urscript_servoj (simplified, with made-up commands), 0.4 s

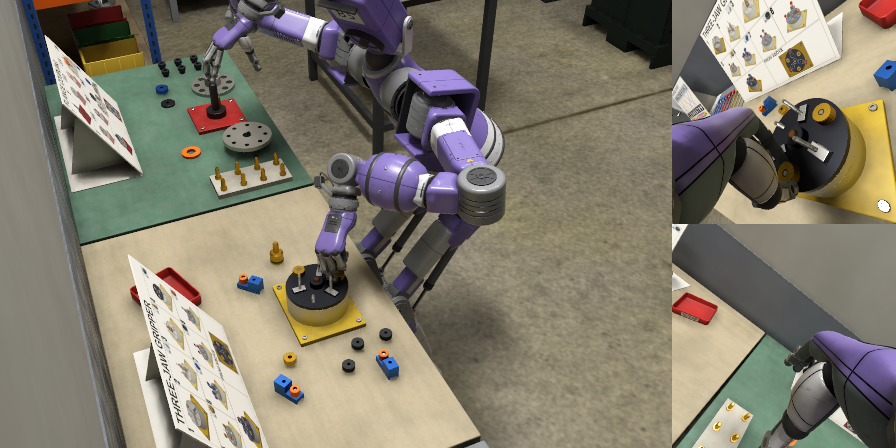R joints 132 48 -51 125 -94 115 -109, 421 -156 332, 0 0 -100, 100 0 0, 96, tips 15 -12 123, 21 106 124, 4 106 125, -13 107 122. L joints 133 83 -106 140 50 -98 86, 395 358 90, -14 18 -97, -82 -57 1, 10, tips 14 -30 124, 16 -65 125, 6 -45 63, -10 -42 56. Torso joints 360. Base. Camera 888 1447 1211, -32 -70 -64, -90 43 -2
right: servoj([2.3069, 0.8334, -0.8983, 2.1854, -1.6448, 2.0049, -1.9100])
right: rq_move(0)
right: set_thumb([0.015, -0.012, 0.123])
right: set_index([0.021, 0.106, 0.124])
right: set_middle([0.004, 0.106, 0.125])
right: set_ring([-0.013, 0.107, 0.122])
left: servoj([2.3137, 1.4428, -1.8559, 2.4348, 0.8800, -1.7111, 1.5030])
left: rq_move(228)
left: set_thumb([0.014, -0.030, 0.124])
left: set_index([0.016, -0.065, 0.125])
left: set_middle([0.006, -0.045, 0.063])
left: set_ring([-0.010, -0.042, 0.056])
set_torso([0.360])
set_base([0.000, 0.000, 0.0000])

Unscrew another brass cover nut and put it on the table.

right: servoj([2.3197, 0.8364, -0.9070, 2.1807, -1.6386, 1.9995, -1.9109])
left: servoj([2.4400, 1.1152, -2.0161, 2.0623, 1.3948, -2.0169, 2.3847])
left: rq_move(255)
left: set_thumb([0.019, -0.053, 0.116])
left: set_index([0.019, -0.042, 0.116])
left: set_ring([-0.010, -0.041, 0.057])
set_torso([0.358])
set_base([0.000, 0.000, -0.0001])
